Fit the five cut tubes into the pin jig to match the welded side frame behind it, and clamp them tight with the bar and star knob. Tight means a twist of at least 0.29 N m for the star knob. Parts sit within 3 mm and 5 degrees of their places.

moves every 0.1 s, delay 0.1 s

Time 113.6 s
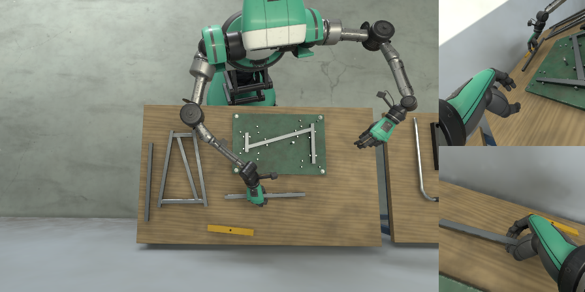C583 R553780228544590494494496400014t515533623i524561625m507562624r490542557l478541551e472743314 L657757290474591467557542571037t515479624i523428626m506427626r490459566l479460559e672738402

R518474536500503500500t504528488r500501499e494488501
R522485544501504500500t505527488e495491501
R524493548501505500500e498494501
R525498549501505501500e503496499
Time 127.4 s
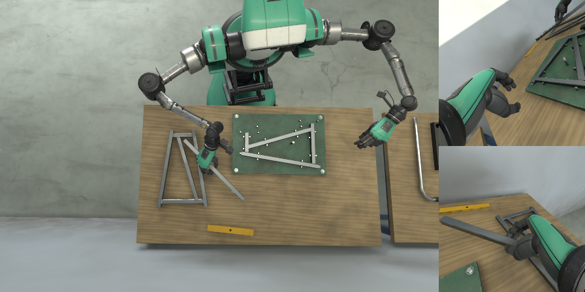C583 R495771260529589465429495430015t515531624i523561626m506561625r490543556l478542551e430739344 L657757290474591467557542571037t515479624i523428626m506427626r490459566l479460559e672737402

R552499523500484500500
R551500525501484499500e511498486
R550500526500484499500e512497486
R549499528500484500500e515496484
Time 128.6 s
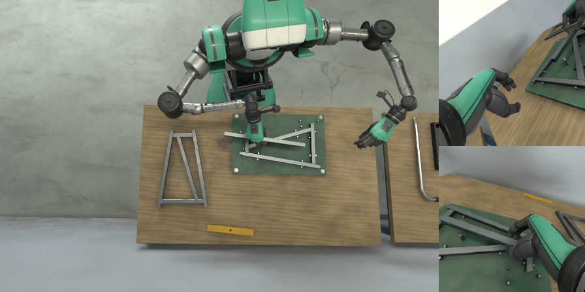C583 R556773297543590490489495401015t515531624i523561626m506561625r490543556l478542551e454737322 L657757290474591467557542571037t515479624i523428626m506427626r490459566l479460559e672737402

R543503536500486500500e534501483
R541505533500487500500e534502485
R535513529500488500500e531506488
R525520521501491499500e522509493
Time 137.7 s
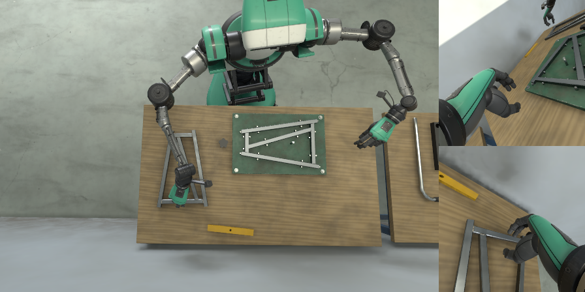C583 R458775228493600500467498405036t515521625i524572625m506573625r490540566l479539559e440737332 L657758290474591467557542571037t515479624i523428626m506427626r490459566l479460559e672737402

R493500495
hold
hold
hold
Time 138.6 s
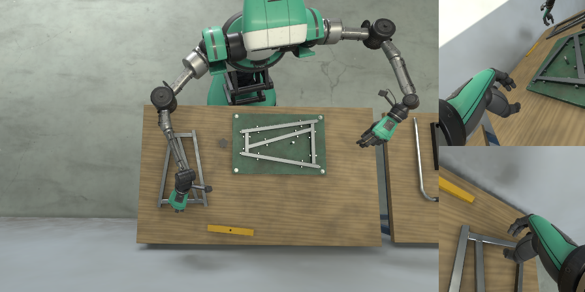C583 R462775221492600500469497405036t515521625i524572625m506573625r490540566l479539559e446736324 L662757291475591466555542572037t515479624i523428626m506427626r490459566l479460559e673737402

B532504534
B535505538
B536506539
B534505538
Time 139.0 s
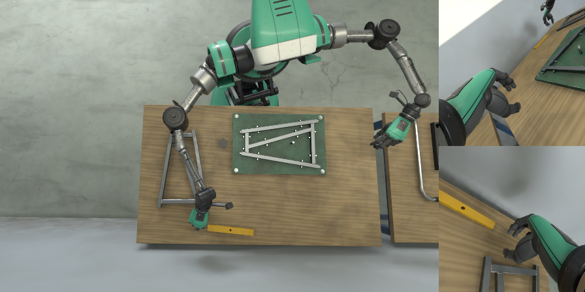C583 R484776203492600499477497403036t515521625i524572625m506573625r490540566l479539559e457736307 L677758290478591465548542577037t515479624i523428626m506427626r490459566l479460559e677737403

B531505534
B526504529
B519503521
B511501512
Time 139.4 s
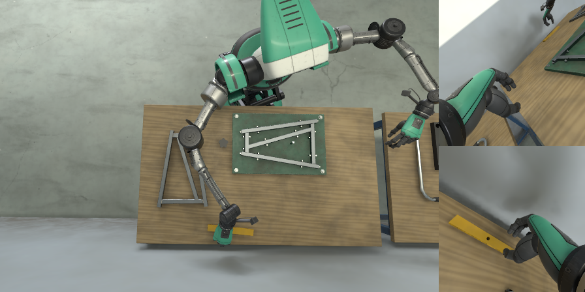C583 R509776186491600499487497401036t515521625i524572625m506573625r490540566l479539559e474736285 L693758292481591463541542581037t515479624i523428626m506427626r490459566l479460559e683737404

hold
hold
hold
hold
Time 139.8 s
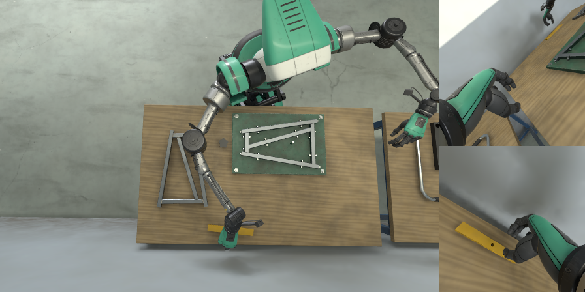C583 R511775186492600498488497401036t515521625i524572625m506573625r490540566l479539559e476736284 L694757292482591462540542581037t515479624i523428626m506427626r490459566l479460559e684737405

hold
hold
hold
hold
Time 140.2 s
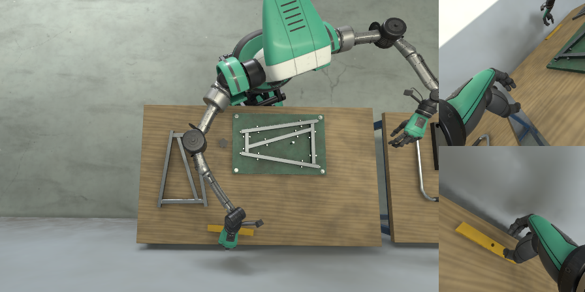C583 R511776185492600498488497401036t515521625i524572625m506573625r490540566l479539559e476736284 L694758292482591463540542582037t515479624i523428626m506427626r490459566l479460559e684737404

R502511500t500495500i500505500m500505500
R505522500
R506526501500499499500
R505521501
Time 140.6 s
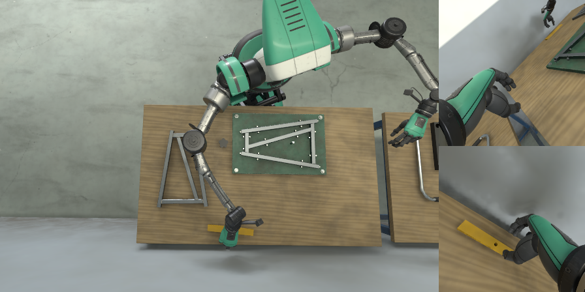C583 R512781185491600498488497401045t514517625i524577625m506577625r490540566l479539559e476737284 L694758292482591463540542582037t515479624i523428626m506427626r490459566l479460559e684737404

R502512501
R501504500
hold
hold
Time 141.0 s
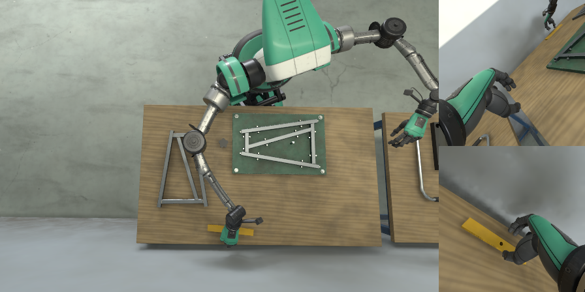C583 R513785186492600498488497401046t514516624i524577625m506578625r490540566l479539559e476739284 L694757292482591463540542582037t515479624i523428626m506427626r490459566l479460559e684737404

hold
R500509500
R500517500500500501500
R501522501
R501519500
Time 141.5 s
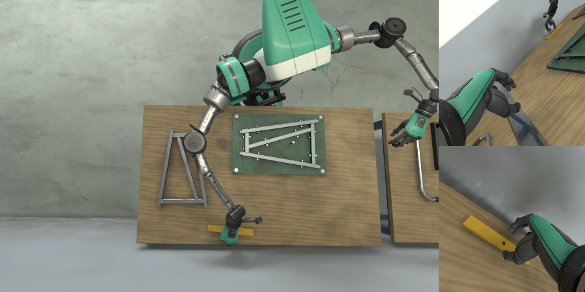C583 R513791185491600498488497401046t514516624i524577625m506578625r490540566l479539559e476741283 L694758292482591463540542582037t515479624i523428626m506427626r490459566l479460559e684737404

R500517501
R500512500
R500507501
hold
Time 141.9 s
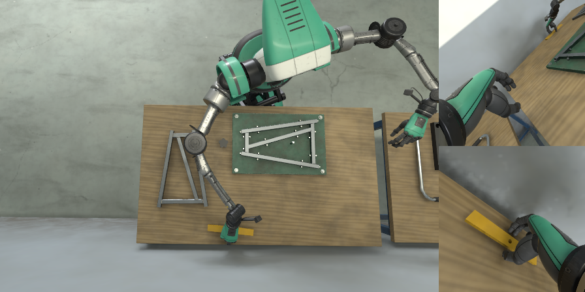C583 R513796186492600498488497401046t514516624i524577625m506578625r490540566l479539559e476743283 L694757292482591462540542581037t515479624i523428626m506427626r490459566l479460559e684737404

Rt501500500
hold
Rt502499500
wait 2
R500501500t501505500i500495500m500494500
R500499500t501511500i500489500m500489500
Rt501512500i500488500m500488500
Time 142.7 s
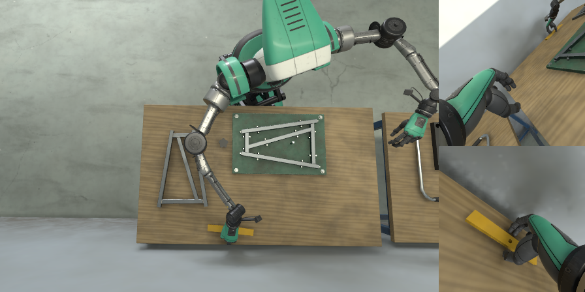C583 R513796186492600498488497401043t514517624i524575625m506575625r490540566l479539559e476743283 L694758292482591463540542582037t515479624i523428626m506427626r490459566l479460559e684737404

R499499499t501511500i499493500m500495500
Rt500503500i499501500m500501500
Rt501506498i499496499m500495498
Rt502522492i498488496m500487495r500501498l500501498
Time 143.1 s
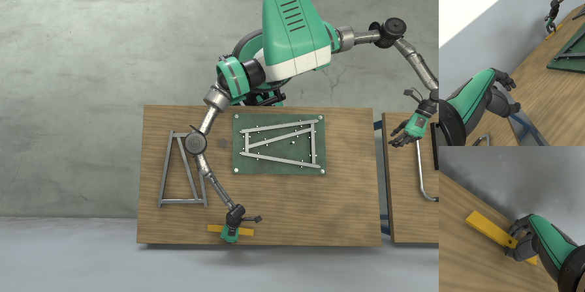C583 R513795186492600498488497401028t515526625i524569626m506569626r490540566l479539559e476743283 L694758292482591463540542582037t515479624i523428626m506427626r490459566l479460559e684737404

Rt504535485i498479494m499480492r500500497l501500497
Rt504538483i498479493m499480491l501501497
Rm499480491r500500497l501501498
Rt504537484m500481492r500500497l501501498
Rt503534486i497482494m500483493l500500498
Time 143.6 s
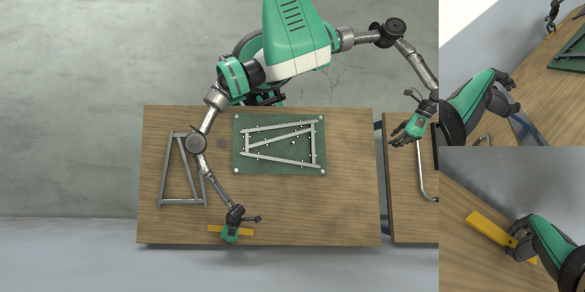C583 R513796185491600498488497401024t515528624i525566625m506566625r490540563l479540556e476743283 L694757292482591463540542582037t515479624i523428626m506427626r490459566l479460559e684737404

Rt502530488i497484495m500485494r500500497l500500498
Rt502526491i497487496m499487495l500500498
Rt501523492i498488496m499488495r500501497l500501498
Rt501521493i499489497m499489496l500501498
Rt501520494
R500493500t501519494i499490497m500490496r500501499l500501498
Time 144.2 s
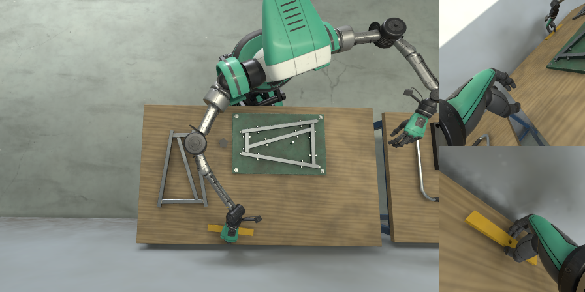C583 R513796185491600498488497401024t515527624i524567625m506567625r490541558l478541552e476743283 L694758292482591463540542582037t515479624i523428626m506427626r490459566l479460559e684737404

R500482500t501520494e500491500
R500465501t501522493i498489497m499489496r499501499
R501451502500499500500t501524492m499488496r499501499
R505450508500495500500t502525492i498488497
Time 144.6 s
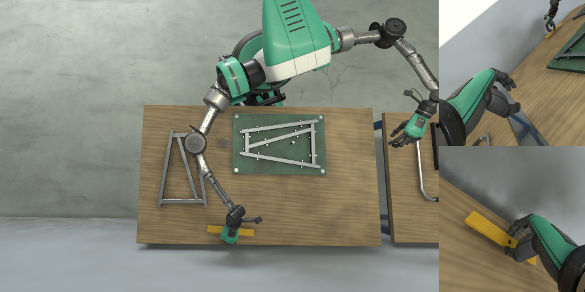C583 R513790185491600498488497401025t515527624i524566625m507567625r490542557l478542551e476740284 L694757292482591463540542582037t515479624i523428626m506427626r490459566l479460559e684737404

R511459515500489500500t502525491m500487495r500501499
R514473522500484500500
R516485525500481500500t501523492m499488495
R517492525500480500500
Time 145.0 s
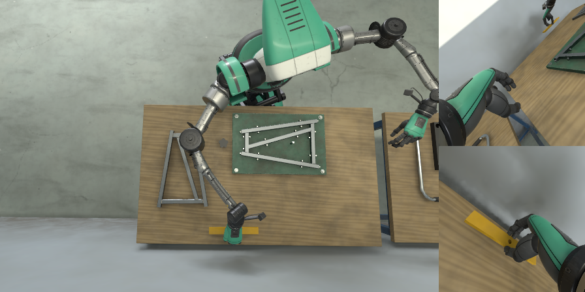C583 R517774192492600497505497400024t515527624i524567626m507567626r490543556l478542550e471736287 L694758292482591463540542582037t515479624i523428626m506427626r490459566l479460559e684737404

R517495525500480500500t501521493i499489496
R517495525500481500500
R517495526500481499500t501520494i499489497m500489496
R517494526500481499500t502522493e487498511
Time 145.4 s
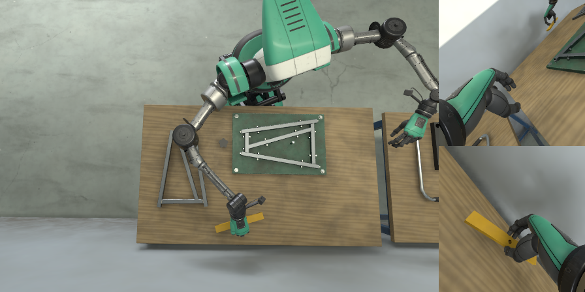C583 R523773200492600495528497404025t515527624i524566625m506567626r490543556l478542550e466737290 L694758292482591463540542582037t515479624i523428626m506427626r490459566l479460559e684737404

R516495525500480499500t502523492m500488495
R517496525500480500500t502523493
R516497525500481500500t502522493
R517497525500481500500m499489495
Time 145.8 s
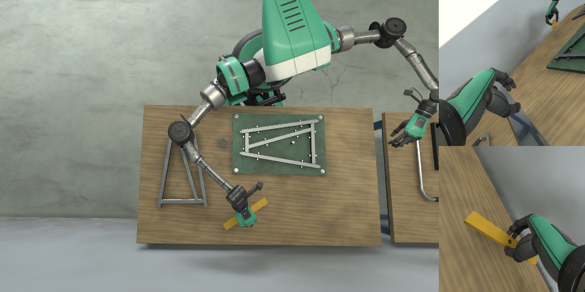C583 R531772211495600492556497417025t515527624i524566625m506567626r490543556l478542550e461737294 L694757292482591463540542582037t515479624i523428626m506427626r490459566l479460559e684737404

R516497525500481499500
R517498525500480499500
R516498525500481500500
R517498525500481500500
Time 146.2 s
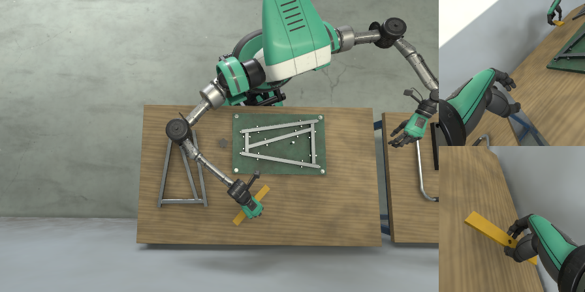C583 R537772220497600491574496433025t515527624i524566625m506566625r490543556l478542550e460738295 L694758292482591463540542582037t515479624i523428626m506427626r490459566l479460559e684737404

R517499525501481500500
R517499525500481499500
R517499525500481499500
R516500525500481500500
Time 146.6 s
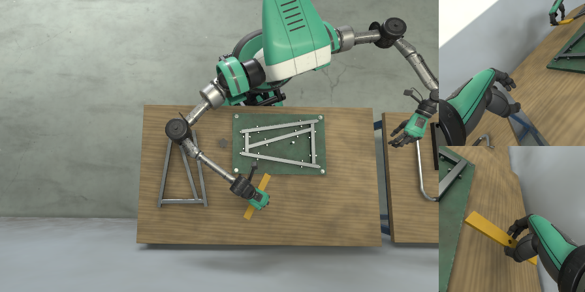C583 R545772231500600490591496458025t515527624i524566625m506566625r490543556l478542550e459739296 L694758292482591463540542582037t515479624i523428626m506427626r490459566l479460559e684737404

R516500525500480500500
R516500524500481500500e503498497
R515500522500483500500e504499496
R512500519500486500500e503499497
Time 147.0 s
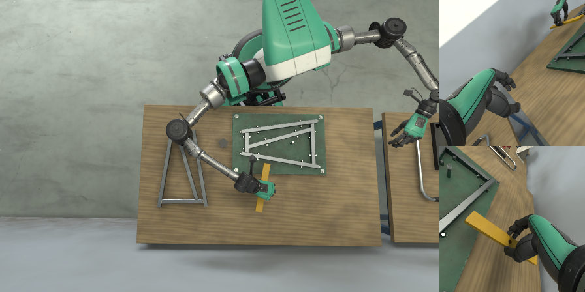C583 R551773240502600490599496484025t515527624i524566625m506566625r490543556l478542550e460739295 L694758292482591463540542582037t515479624i523428626m506427626r490459566l479460559e684737404

R509500515500489500500e503500497
R505498509500493500500
R502498505
hold
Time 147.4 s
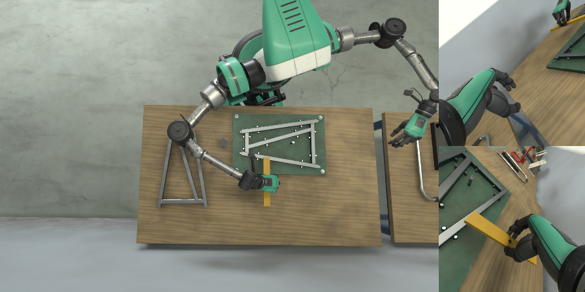C583 R555774245504600491600496498025t515527624i524566625m506566625r490543556l478542550e461739294 L694758292482591463540542582037t515479624i523428626m506427626r490459566l479460559e684737404

hold
hold
B499502500
B496508500
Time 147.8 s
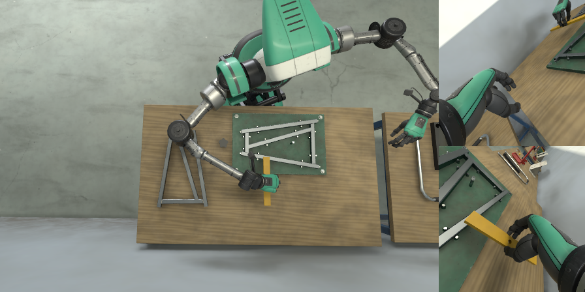C583 R555774246504600491600496498025t515527624i524566625m506566625r490543556l478542550e461739294 L694758292482591463540542582037t515479624i523428626m506427626r490459566l479460559e684737405

R501497501 B492517500
R502496503500500500500 B487526500
B483534500
B480540500
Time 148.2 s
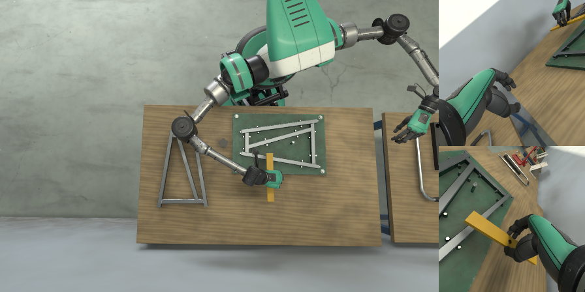C583 R561774253504600492600496498025t515527624i524566625m506566625r490543556l478542550e468739302 L701758300482591463540541582037t515479624i523428626m506427626r490459566l479460559e691737413

B478545500
B476548500
B475550500
B475550500
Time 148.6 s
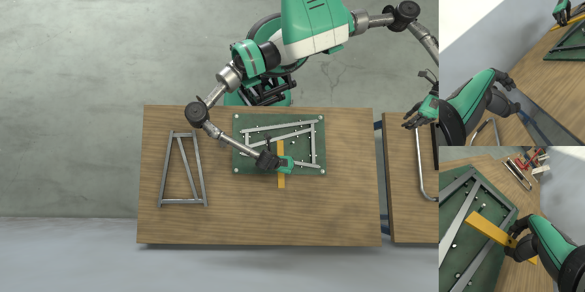C583 R573774268504600491600496497025t515527624i524566625m506566625r490543556l478542550e478739314 L712758314482591463540542582037t515479624i523428626m506427626r490459566l479460559e700737425

R500497501 B476548500
B479543500
B482537500
B485531499
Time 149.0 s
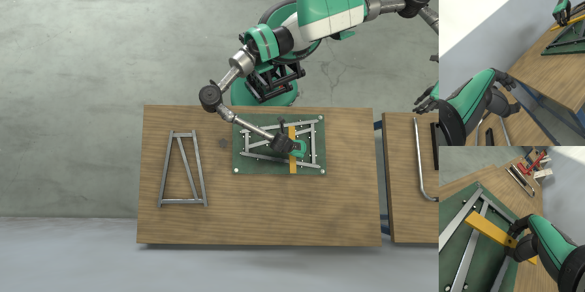C583 R588774285504600491600496498025t515527624i524566625m506566625r490543556l478542550e494739333 L727758332482591462540542581037t515479624i523428626m506427626r490459566l479460559e717737444

B489523499
B493513500
hold
hold
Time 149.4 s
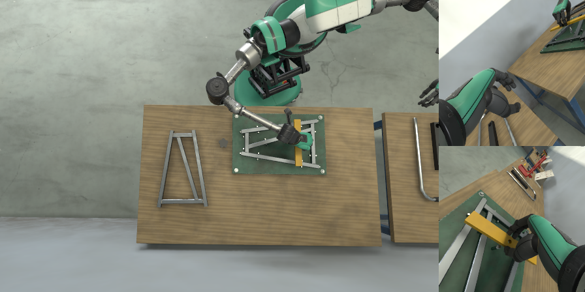C583 R593774291503600491600496497025t515527624i524566625m506566625r490543556l478542550e499739339 L732758337481591462540542581037t515479624i523428626m506427626r490459566l479460559e721737449

hold
Rt501522493m500489496
hold
hold
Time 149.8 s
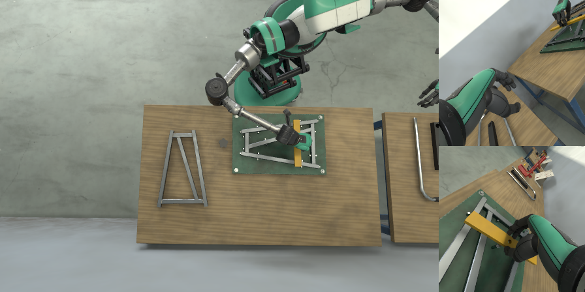C583 R592774291504600491600496497025t515527624i524566625m506567626r490543556l478542550e499739339 L731758337482591463540542582037t515479624i523428626m506427626r490459566l479460559e721737449

hold
hold
R497503504
R496507507500500501500
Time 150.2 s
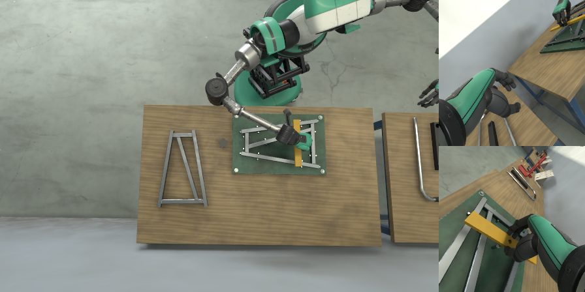C583 R592775291504600491600496497025t515527624i524566625m506567626r490543556l478542550e498739339 L731758337482591463540542582037t515479624i523428626m506427626r490459566l479460559e721737449

R496506506t501521494m500489496
hold
hold
Rt501521494i498490497m499490496
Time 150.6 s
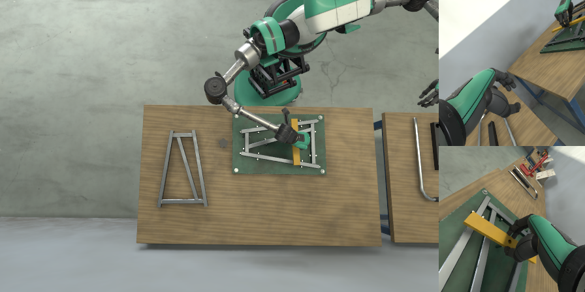C583 R591777292503600491600497497025t514527624i524566625m507567626r490543556l478542550e497739340 L731758337482591463540542582037t515479624i523428626m506427626r490459566l479460559e721737449

Rt502520494i498491497
hold
Rt502519494
hold
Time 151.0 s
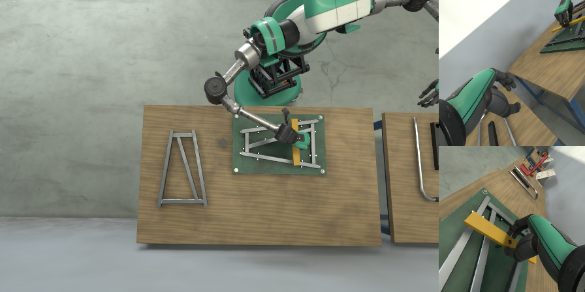C583 R591777292503600491600497497025t514527624i524566625m506567626r490543556l478542550e497739340 L731758337482591463540542582037t515479624i523428626m506427626r490459566l479460559e721737449

Rt502521493i499490497
R500499501
R499501501500502501500t502523493i499489497m499489496
R498502501499503502500
R498502501
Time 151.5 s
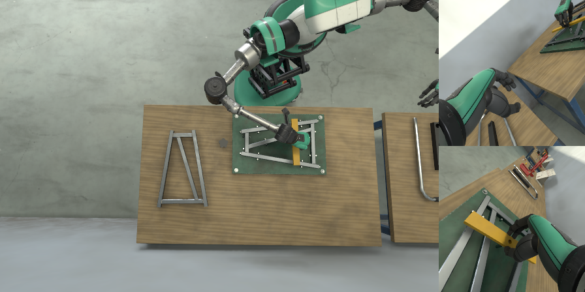C583 R590778292502600491600498496025t514527624i524566625m506567626r490543556l478542550e497740340 L731758337482591463540542582037t515479624i523428626m506427626r490459566l479460559e721737449

R499502501
R500504501t502521493
R500506501
R500508501
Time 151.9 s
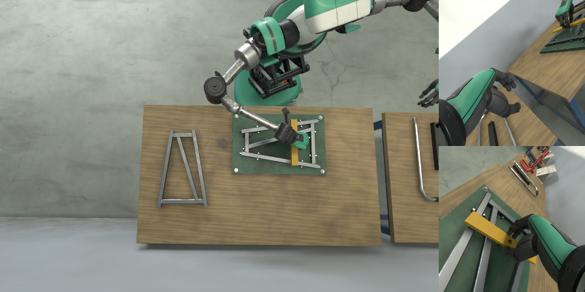C583 R590780292501600491600499495025t514527624i524566625m506567626r490543556l478542550e497740340 L731758337482591463540542582037t515479624i523428626m506427626r490459566l479460559e721737449

R500508501
R500508501
R500506501
R500505501
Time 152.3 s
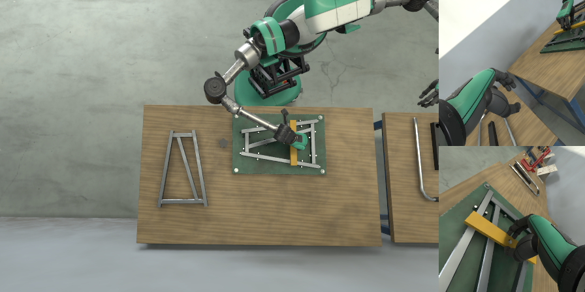C583 R590784292501600491600499495025t514527624i524566625m506567626r490543556l478542550e496741341 L731758337482591463540542582037t515479624i523428626m506427626r490459566l479460559e721737449

R500503501
hold
hold
hold
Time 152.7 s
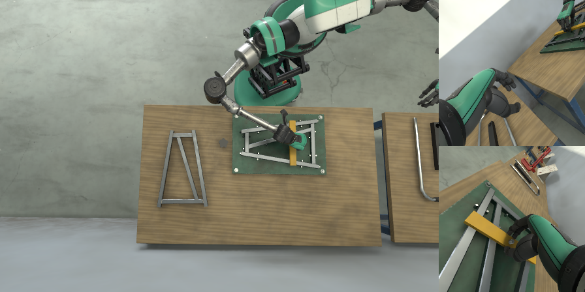C583 R590786292501600490600498495025t514526624i524566625m506567626r490543556l478542550e496741341 L731758337482591463540542582037t515479624i523428626m506427626r490459566l479460559e721737449

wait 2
R500500501t501511497i499495498m500495498
R500499501t500499500i500499500m500499500
Ri500501500m500501500
Rt500499500i500502500m500502500
Rt500499500i500502500m500502500
R499497500t500498500i500503500m500503500
R498487500500501500500t501492500i500508500m500508500r500499504l500498503
R495477500501502500500i500509500m500508499l500499503
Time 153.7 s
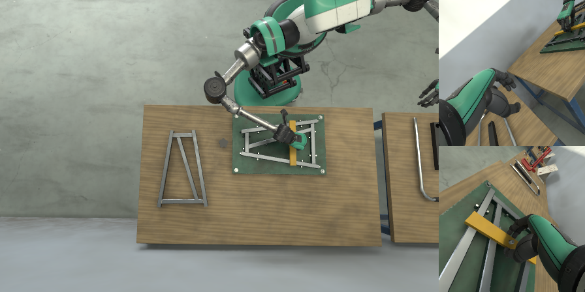C583 R590785292501600491600499495032t514523624i524569625m506570626r490543556l478542550e496741341 L731758337482591463540542581037t515479624i523428626m506427626r490459566l479460559e721737449

R482471500501505500500r500498507l501498506
R467472500501509500500l501499503
R453479500502513500500r500500504l501498503
R447488500502515500500r500500502l500499503
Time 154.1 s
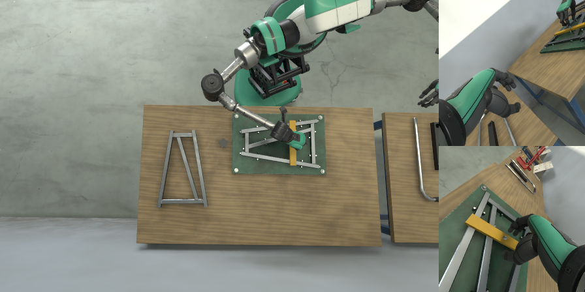C583 R583775292500600491599499488046t515516624i524577625m506577625r490541562l479540556e493740345 L731758337482591463540542581037t515479624i523428626m506427626r490459566l479460559e721737449

R444493500502515500500r500500502
R444495501502515501500r500500502
R444496501503515501500r500500502l500500501
R444498501503515500500e484503535
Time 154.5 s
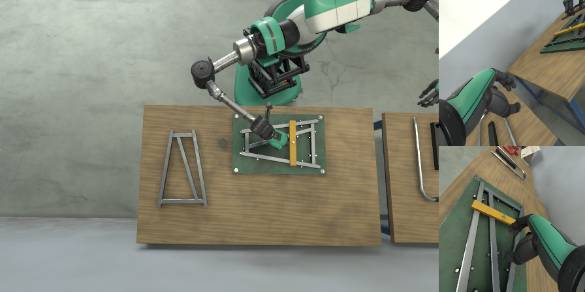C583 R559771293498600494594499465047t515516624i524578625m506577625r490541565l478539559e481739363 L731758337482591463540542581037t515479624i523428626m506427626r490459566l479460559e721737449

R443499500502516500500e487505535
R443500500502516500500
R444501500502515500500
R444503501502515500500
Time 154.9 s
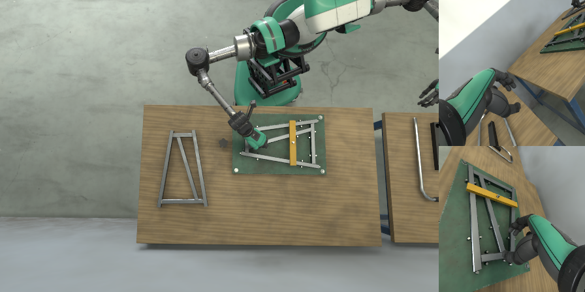C583 R539771293498600497585500447047t515516624i524578625m506577625r490541566l478539559e477741374 L731757337482591463540542581037t515479624i523428626m506427626r490459566l479460559e721737449

R444504501502515500500
R444506501502515500500e497503523
R449510501502514500500e498504520
R458515500501512500500
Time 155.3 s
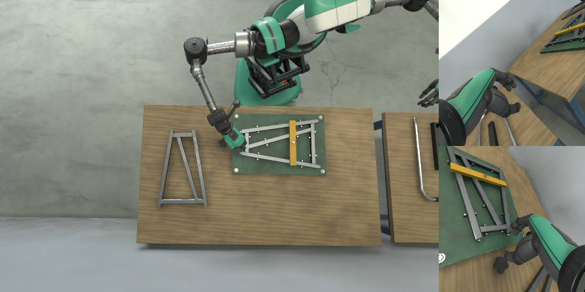C583 R514773294499600501570501429047t515516624i524578625m506577625r490541566l478539559e474742387 L731757337482591463540542581037t515479624i523428626m506427626r490459566l479460559e721737449

R473519500501508500500
R487519501
R497512501
R500505500
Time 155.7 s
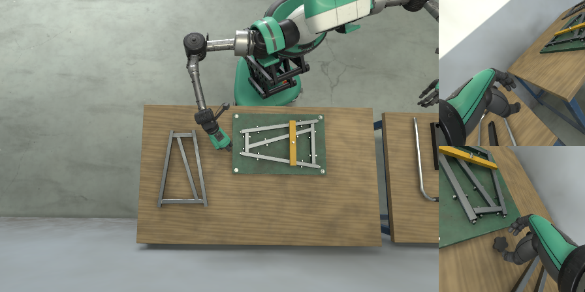C583 R504780294500600502563502423047t515516624i524578625m506577625r490541566l478539559e474742390 L731757337482591463540542581037t515479624i523428626m506427626r490459566l479460559e721737449

hold
hold
hold
R501509500499503500500t500494500i500506500m501506500
R502518499499506500500t500491500i500509500m501509500
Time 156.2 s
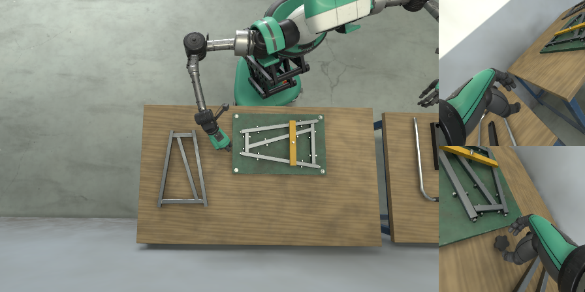C583 R504781294499600502564502423047t515516624i524578625m506577625r490541566l478539559e474742390 L731757337482591463540542581037t515479624i523428626m506427626r490459566l479460559e721737449

R501524499500507500500t500492500
R501522499500506500500
R500519500
R500514500
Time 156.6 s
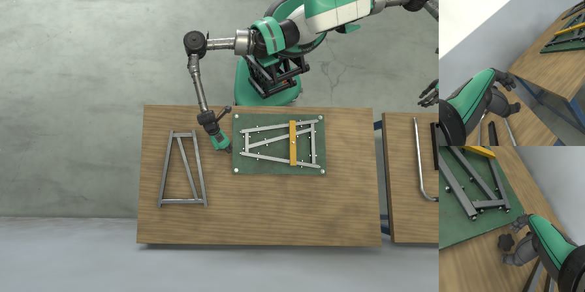C583 R505790293499600502556502417064t515508624i524586625m507586625r490541566l478539559e474741392 L731758337482591463540542581037t515479624i523428626m506427626r490459566l479460559e721737449

R500507500
hold
R500500500
hold
hold
